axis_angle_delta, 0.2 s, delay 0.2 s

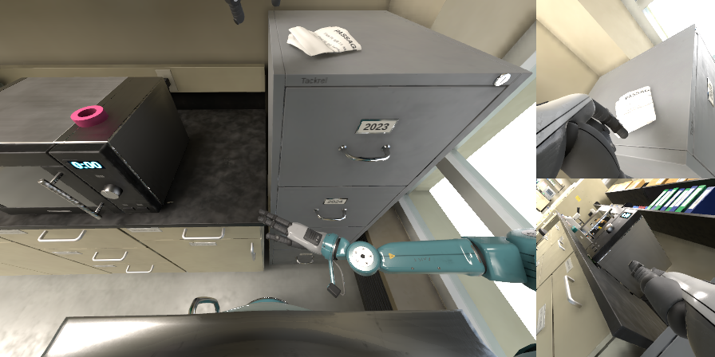R 320 -45 914, 30 48 -82, 44 70 57, 27, tips 55 105 74, 27 143 97, 5 150 106. L 484 9 1409, 10 -11 -99, -69 71 -15, 40, tips 15 -9 124, 15 -85 126, 7 -43 75. Camera 117 0 1449, 63 -1 -78, -2 -100 0

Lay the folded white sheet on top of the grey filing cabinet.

right position: 0.0 0.0 0.0; index: 0.0 -0.1 0.1; middle: 0.0 0.3 -0.4
left position: -0.3 1.1 0.0; rotation: 0.23 0.23 -0.95 2.2; gripper: 4.0; thumb: 0.0 0.0 0.0; index: 0.0 0.1 0.0; middle: 0.0 0.0 -0.1
